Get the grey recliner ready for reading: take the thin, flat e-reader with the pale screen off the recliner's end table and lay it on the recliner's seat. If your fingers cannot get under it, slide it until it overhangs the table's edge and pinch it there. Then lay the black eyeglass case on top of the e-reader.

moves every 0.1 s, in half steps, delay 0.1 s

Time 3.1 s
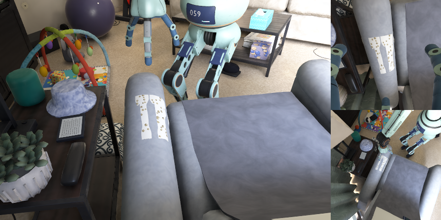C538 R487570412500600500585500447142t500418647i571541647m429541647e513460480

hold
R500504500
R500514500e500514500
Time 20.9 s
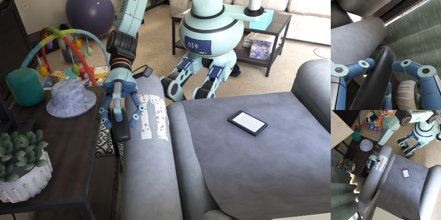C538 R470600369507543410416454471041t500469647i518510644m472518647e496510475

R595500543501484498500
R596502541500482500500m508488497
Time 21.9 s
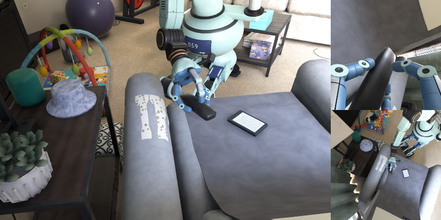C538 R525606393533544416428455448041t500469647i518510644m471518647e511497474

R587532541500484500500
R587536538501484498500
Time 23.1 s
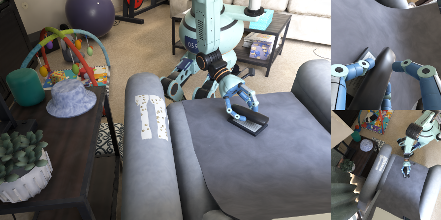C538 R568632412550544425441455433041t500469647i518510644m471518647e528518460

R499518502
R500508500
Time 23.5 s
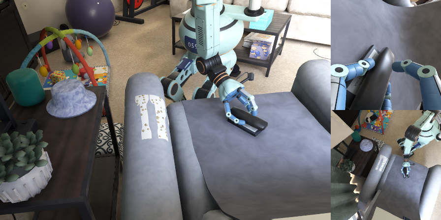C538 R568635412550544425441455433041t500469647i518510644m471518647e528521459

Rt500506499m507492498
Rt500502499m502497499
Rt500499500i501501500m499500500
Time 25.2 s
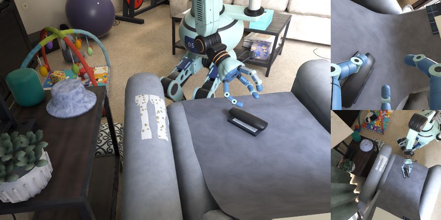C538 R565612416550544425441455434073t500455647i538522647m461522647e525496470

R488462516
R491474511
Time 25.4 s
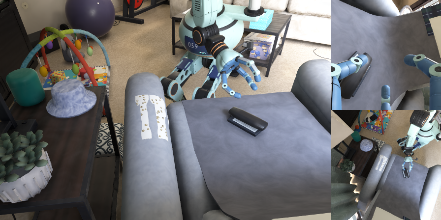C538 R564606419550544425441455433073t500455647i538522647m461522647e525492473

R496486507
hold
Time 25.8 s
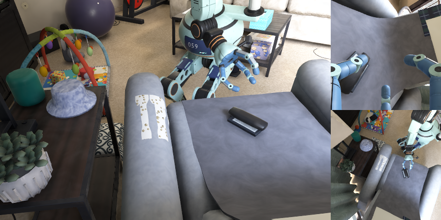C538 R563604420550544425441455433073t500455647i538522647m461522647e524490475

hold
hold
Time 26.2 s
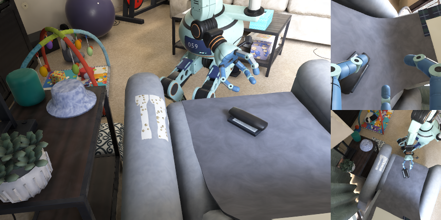C538 R563604420550544425441455433073t500455647i538522647m461522647e524490475

hold
hold
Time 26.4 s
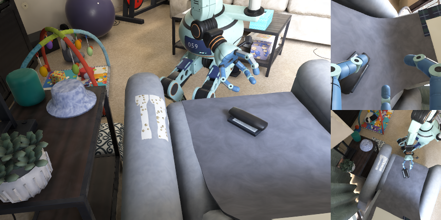C538 R563604420550544425441455433073t500455647i538522647m461522647e524490475

done
